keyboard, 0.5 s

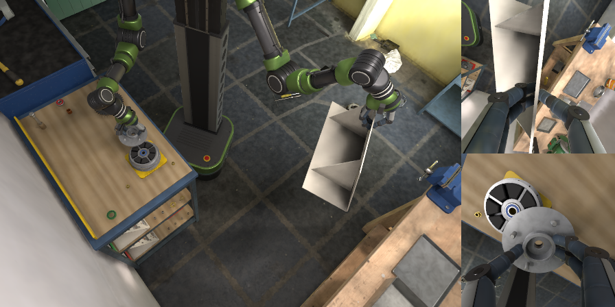R -347 1169 673, -1 100 1, -99 -1 16, 43, tips 0 -30 144, 12 30 146, -12 31 146. L 520 797 521, 21 97 -9, 89 -23 -39, 0, tips 0 6 145, 12 -8 146, -12 -8 146. Base. Camera 2176, 6 89 45, 100 -7 0

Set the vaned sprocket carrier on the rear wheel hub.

R> d32 f10 s47 e5 x14
